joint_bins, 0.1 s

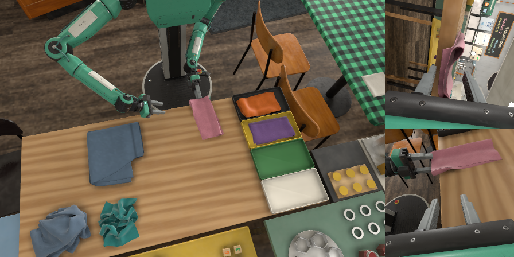R joints 66 61 -90 103 -49 44 -79, 529 -187 90, 0 82 -57, 100 0 0, 40. L joints -24 -6 -29 110 -87 -27 -17, 465 35 5, 99 1 -14, 14 0 99, 50. Torso joints 657. Base. Camera 1192 -225 1293, -39 13 -91, 24 97 3

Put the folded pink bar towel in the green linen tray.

128 128 128 128 128 128 128 93 130 127 129 127 130 128 127 116 128 128 128 128
